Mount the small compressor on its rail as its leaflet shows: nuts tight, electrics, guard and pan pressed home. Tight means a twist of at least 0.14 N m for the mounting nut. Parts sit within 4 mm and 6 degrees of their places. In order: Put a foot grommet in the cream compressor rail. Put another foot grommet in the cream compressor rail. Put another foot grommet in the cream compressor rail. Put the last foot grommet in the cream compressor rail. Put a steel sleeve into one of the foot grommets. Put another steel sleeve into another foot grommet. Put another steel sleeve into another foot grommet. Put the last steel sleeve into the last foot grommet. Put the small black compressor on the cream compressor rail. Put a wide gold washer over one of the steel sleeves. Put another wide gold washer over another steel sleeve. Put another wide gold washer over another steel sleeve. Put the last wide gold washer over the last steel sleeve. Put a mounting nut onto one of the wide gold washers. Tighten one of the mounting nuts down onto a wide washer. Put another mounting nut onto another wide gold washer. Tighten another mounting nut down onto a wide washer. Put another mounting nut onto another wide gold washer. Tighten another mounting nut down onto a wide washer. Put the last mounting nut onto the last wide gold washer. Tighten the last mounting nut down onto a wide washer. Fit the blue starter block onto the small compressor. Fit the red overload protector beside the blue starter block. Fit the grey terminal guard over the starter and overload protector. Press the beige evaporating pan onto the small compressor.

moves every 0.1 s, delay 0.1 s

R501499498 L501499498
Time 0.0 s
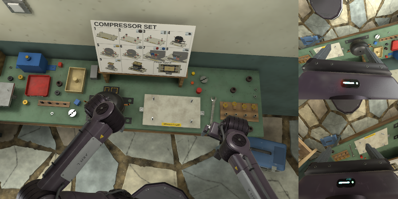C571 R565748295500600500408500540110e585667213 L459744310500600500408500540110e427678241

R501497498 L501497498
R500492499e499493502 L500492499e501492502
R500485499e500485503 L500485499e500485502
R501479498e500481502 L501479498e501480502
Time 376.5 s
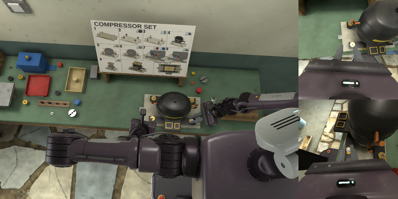C571 R552816332427567487482500598012e654715325 L496799329513582556597499478032e438684276

R501503500
hold
hold
R501503500501505499500
R501503500501511499500
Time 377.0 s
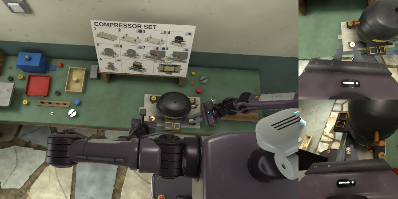C571 R552816332426567489485500599012e654715324 L496799329513582556597499478032e438684276

R501502500500516500500
R501502500500518500500
R501502500500519499500
R501502500500519499500
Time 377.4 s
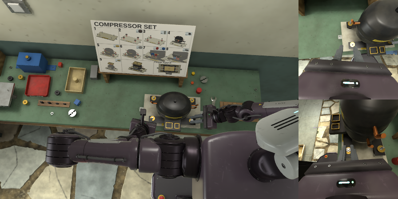C571 R552816332426567509511500599012e659720318 L496799329513582556597499478032e438684276

R501502500500519500500
R501502500500519500500
R502502500499519500500
R502502500499519500500
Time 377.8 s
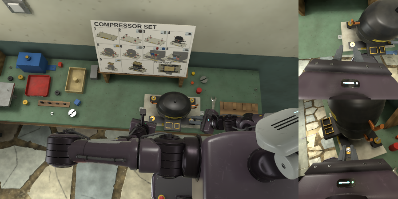C571 R552816333432567530540500592012e662725312 L496799329513582556597499478032e438684276

R502502500500519500500e495514490
R502502501500519500500
R502502500499519500500
R502502500499519500500
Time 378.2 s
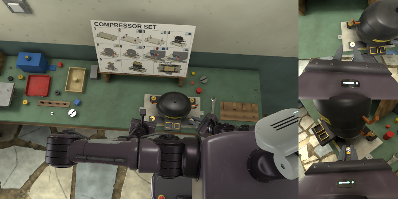C571 R552816333443566548565500576012e659732307 L496799329513582556597499478032e438684276

R502502500500519499500
R502502500500519499500
R502502500500518500500
R502502500499518500500
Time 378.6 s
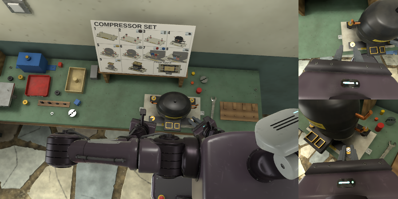C571 R552816333460566563584499554012e652739301 L496799329513582556597499478032e438684276

R502502500499519500500
R502502500500519500500
R502501500500519500500
R502501500500519500500
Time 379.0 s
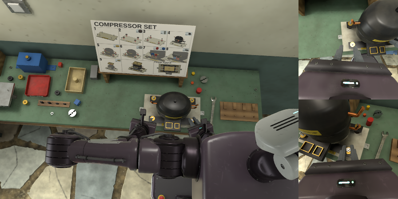C571 R553816333480567572596499528012e640745298 L496799329513582556597499478032e438684276

R502501499500519501500
R502501499499519501500
R502501499499519500500
R502501499500518500500
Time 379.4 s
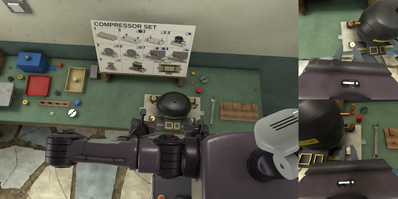C571 R553816333502567575600499499012e624749294 L496799329513582556597499478032e438684276

R501501499500516501500e470498498
R501501499499513501500e475487522
R501501499499507500500e485486526
R501501500500503500500e496490519
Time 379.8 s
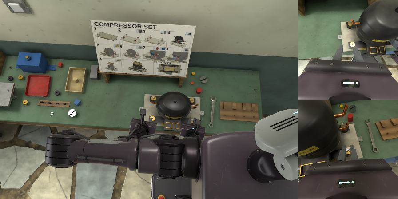C571 R553816333516567573598499480012e613745299 L496799329513582556597499478032e438685276

Re504492517
Re507493515
Re508493513
Re509494511
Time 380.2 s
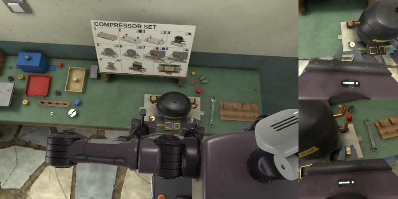C571 R553816333516567573598500478012e614742305 L496799329513582556597499478032e438685276

Re509495510
Re508495509
hold
Re507496506
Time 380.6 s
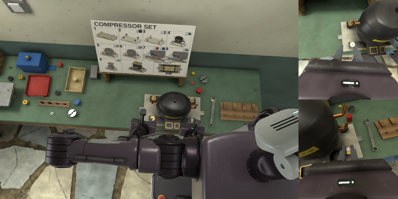C571 R553816333516567573598500478012e617739310 L496799329513582556597499478032e438684276

hold
Re507497505
hold
Re505497503
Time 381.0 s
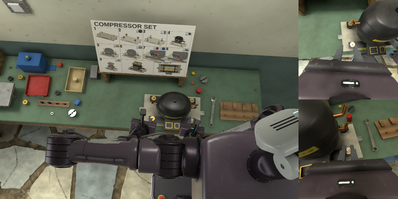C571 R553816333516567573598500479012e620737313 L496799329513582556597499478032e438685276

hold
R502501499500504500500
R502501499500509500500
R502501499500507500500
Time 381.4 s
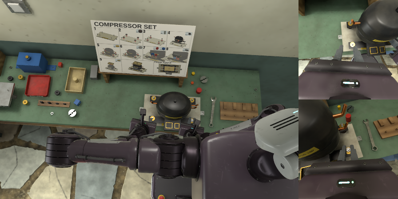C571 R553816333520566572597499474012e620737313 L496799329513582556597499478032e438684276

hold
hold
R502501499500500501509
hold
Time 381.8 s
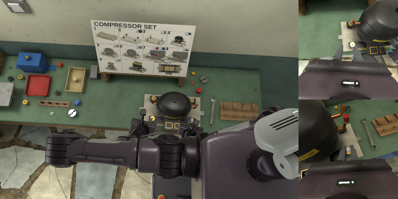C571 R554816333522566571595500470012e619738311 L496799329513582556597499478032e438684276

hold
hold
R500499499500498500500
R500499499500494500500
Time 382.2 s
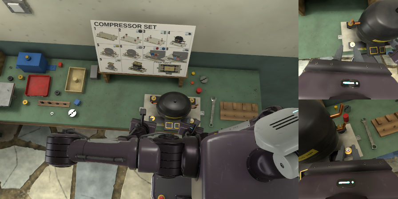C571 R554817333522567571596500471021e620738312 L496799329513582556597499478032e438684276

R500499500500489500500
R500499500500485500500
R500499499500483500500
R500499499500482500500
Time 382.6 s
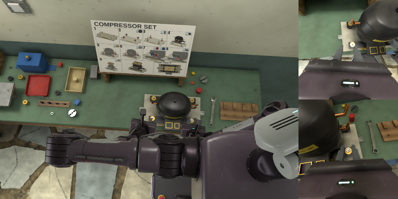C571 R553816334506566574600500492021e623733317 L496799329513582556597499478032e438684276

R499499499500482500500
R499500499500482500500e501478520
R499500499500482500500
R499499499499482500500
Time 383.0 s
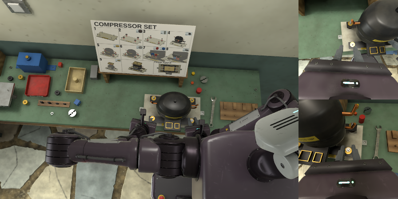C571 R553816334485566573598499521021e623723326 L496799329513582556597499478032e438684276

R500501498499483500500e502483511
R501501498499484500500e515498501
R501499499500485500500e525506495
R502498500501484501500e524504496
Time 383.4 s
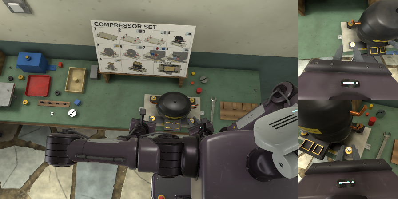C571 R552817333468568566590499544021e629720328 L496799329513582556597499478032e438684276

R501499499501483501500e521498499
R499500499500482500500e518495501
R499500499500482500500e517492502
R500499498500482501500e516491503
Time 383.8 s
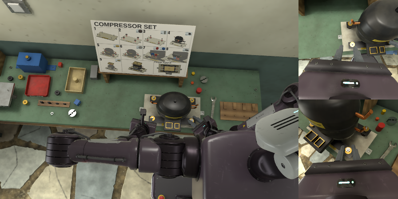C571 R552816333451567555574499567021e637718328 L496799329513582556597499478032e438684276

R500499498500482501500e516491502
R501500499500482500500e515491501
R501500499500483500500e514491501
R501500498500482500500e513492501
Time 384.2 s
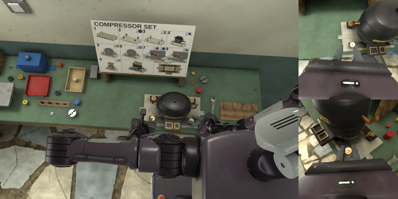C571 R552817333437567540553500585021e644715329 L496799329513582556597499478032e438684276

R500499498500482500500e512492501
R500499498500482500500e509493501
R501500498500482500500e507493501
R501499499500483500500e505494501
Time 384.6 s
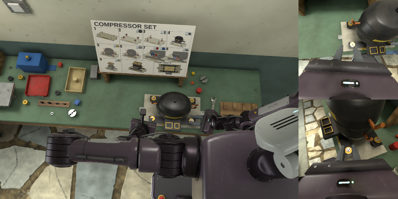C571 R552817333429567521528499596021e648711329 L496799329513582556597499478032e438684276

R500500498499482500500e503495501
R500500498499482500500e501496502
R501499499500482500500e499496502
R501499498500482500500e496497503
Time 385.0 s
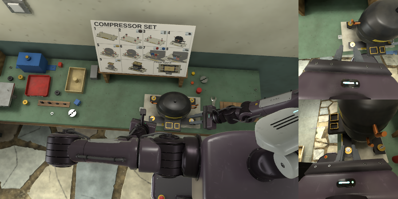C571 R551817332426567500500500600021e649709330 L496799329513582556597499478032e438684276

R501499498500483500500e494498503
R501499498500485500500e494500502
R501499498500487500500e495501501
R501500498500493500500
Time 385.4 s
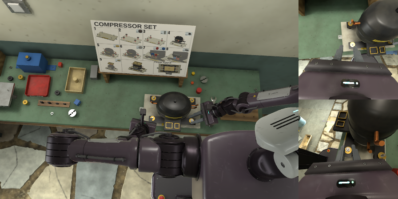C571 R552816332428567483477500597021e647709330 L496799329513582556597499478032e438684276

R501500499500498500500
hold
hold
R501499499500500500497
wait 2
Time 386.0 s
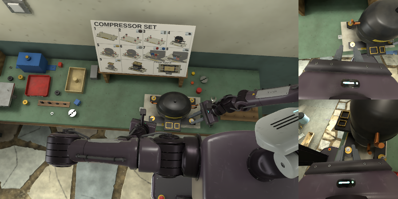C571 R552817332428567481475500597021e647709331 L496799329513582556597499478032e438684276

hold
R500499499500500500497
hold
R501500499500500500497
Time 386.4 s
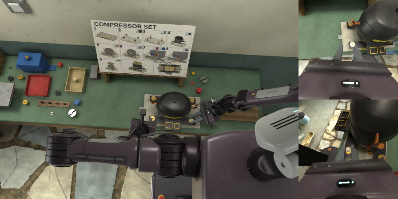C571 R551816332428567481475500597015e647709331 L496799329513582556597499478032e438684276

hold
R501500500501500500497
hold
R501500500500501500497
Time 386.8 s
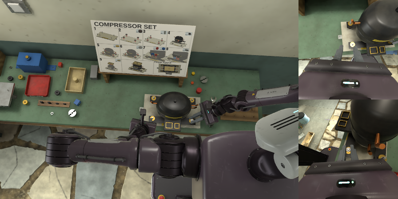C571 R552816332428567481474500597012e647709331 L496799329513582556597499478032e438684276

Re497498502
Re492495505
Re490494506
R501500500500503500500
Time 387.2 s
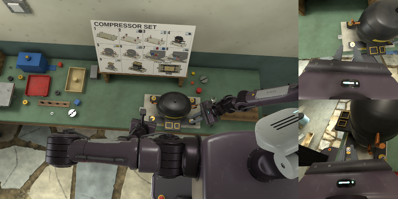C571 R552816332428567481475500597012e644707332 L496799329513582556597499478032e438684276

R501500501500509500500
R501500501501514500500
R501500501501517500500
R501500501500519500500
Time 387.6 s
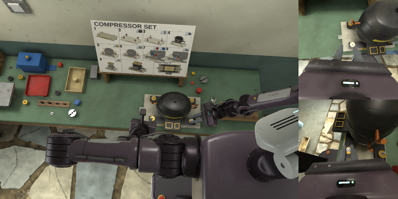C571 R552817332426567496494500600012e649710330 L496799329513582556597499478032e438684276

R501499501500519500500
R501499501500519500500
R501499501500519500500
R501499501500518501500
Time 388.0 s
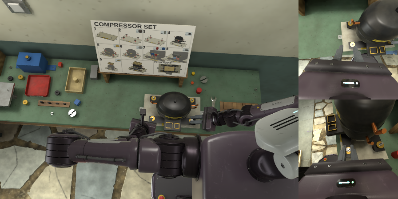C571 R552817332428567518524500597012e654715324 L496799329513582556597499478032e438684276

R501499501500518501500
R501499501500519500500
R501499501500519500500
R501499501500518500500
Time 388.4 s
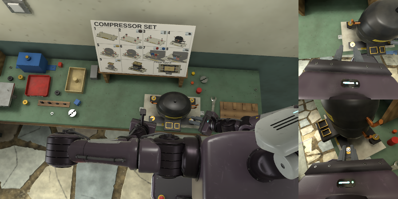C571 R552817333435567536548500588012e655720320 L496799329513582556597499478032e438684276

R501499501500518500500
R502499501500518501500
R502499501501518501500
R502499501501519500500
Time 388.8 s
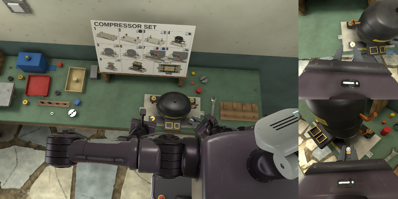C571 R552817333450567555573500568012e652730314 L496799329513582556597499478032e438684276

R502500501500519500500
R502500501500518501500
R502499501500518501500
R502499501500519500500
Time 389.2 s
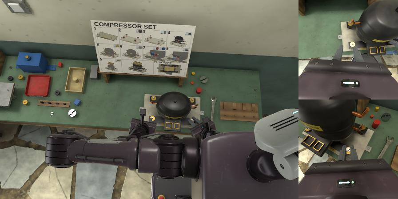C571 R552817333467567567590500544012e644737309 L496799329513582556597499478032e438684276

R502500501501519500500
R502499501501518500500
R502499500500518500500
R502499500500519501500
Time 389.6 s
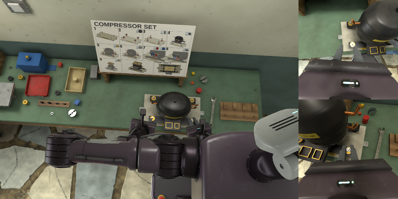C571 R553817333489567573599499516012e632742306 L496799329513582556597499478032e438685276

R502499500501519501500
R502499500501518500500
R502499500500518500500e470497501
R502499500500516500500e476495504
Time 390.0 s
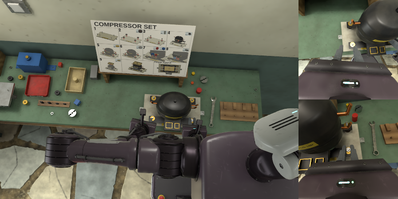C571 R553817333510567573599500486012e618743305 L496799329513582556597499478032e438685276

R502499500501513500500e482496502
R502499500501508500500e490498500
R502499500501503500500e497499500
hold
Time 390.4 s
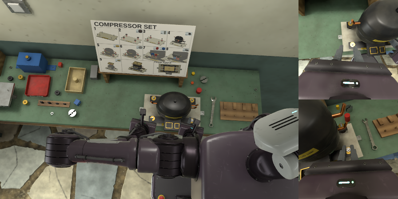C571 R554817333520567571596500473012e613741305 L496799329513582556597499478032e438685276

hold
R501499500500499500509
hold
hold
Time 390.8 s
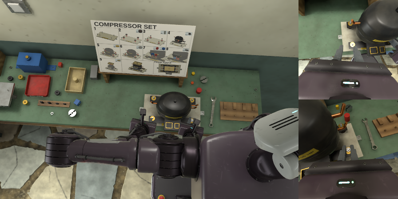C571 R554817334520567571596500473018e613741305 L496799329513582556597499478032e438685276

hold
hold
R500499499501496500500
R500499499501491500500
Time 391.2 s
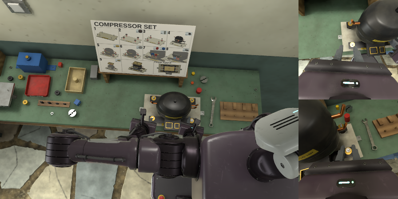C571 R554816334519567572597500475021e614741306 L496799329513582556597499478032e438684276

R500499499500486500500
R500499499500483500500
R500499499500482500500
R500499499500481500500
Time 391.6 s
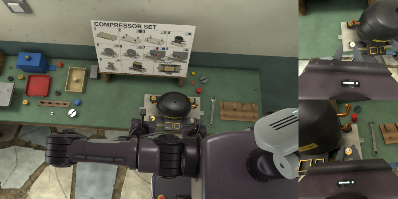C571 R553816334501567574600499499021e623740308 L496799329513582556597499478032e438684276

R500499499500481500500
R499500498500481500500
R499500498500481501500
R500500499500481501500
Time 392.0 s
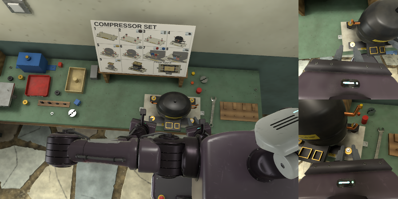C571 R553816334479567571596499529021e636738311 L496799329513582556597499478032e438684276

R501499499500481500500
R500499499500481500500e527490503
R500500499500481500500e528493497
R500500498500481500500e525490500
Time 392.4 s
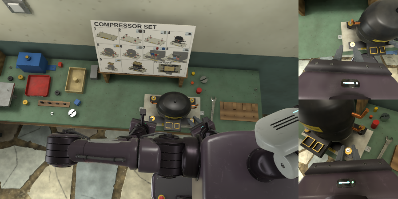C571 R552817334460567562583499555021e647734312 L496799329513582556597499478032e438684276

R500499498500481500500e522489501
R500499499500481501500e520489501
R500499498500481501500e515486505
R500499498500481500500
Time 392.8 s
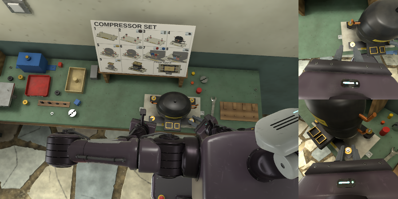C571 R552816333443567548564499577021e656728313 L496799329513582556597499478032e438684276

R500500498500481500500
R501500499499481500500e509489505
R501500499499482500500e508490504
R501499498500482500500e502488509
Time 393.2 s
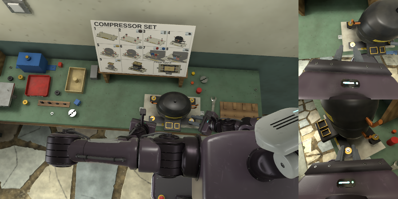C571 R552817333432567529539500592021e659723316 L496799329513582556597499478032e438684276

R501499498500481500500
R500499498500481500500
R500500499500481500500
R500500498500481500500e493493509
